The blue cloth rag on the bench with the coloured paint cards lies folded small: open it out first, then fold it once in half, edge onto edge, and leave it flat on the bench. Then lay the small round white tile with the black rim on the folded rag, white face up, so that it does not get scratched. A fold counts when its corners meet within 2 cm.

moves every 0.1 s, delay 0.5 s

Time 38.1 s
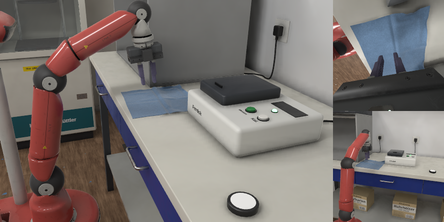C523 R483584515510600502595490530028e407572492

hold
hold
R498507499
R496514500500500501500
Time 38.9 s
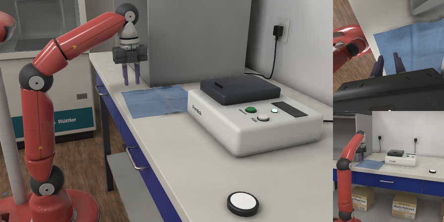C523 R470586519503600501596497529028e399572490

R499508499
R500507499
R500504499
R500501499500500500497
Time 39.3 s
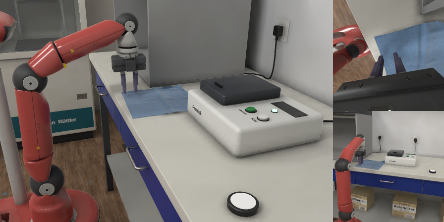C523 R468595520500600500596500529028e395572489

R501501499
R502501499500500500497
R503501500
R503501500500500500497
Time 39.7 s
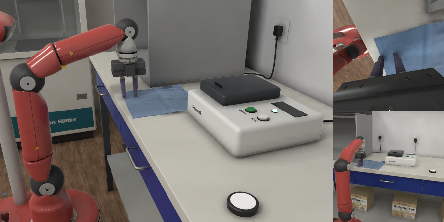C523 R468598520500600500596500529028e393572488

R503501500
R503501500500500500497
R503501500
R503501500500500500497
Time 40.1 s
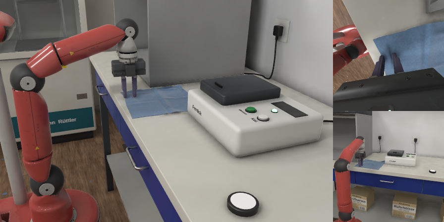C523 R468598520500600500596500529022e394572488

R503501499
R503501499500500500497
hold
R501501499500500500497
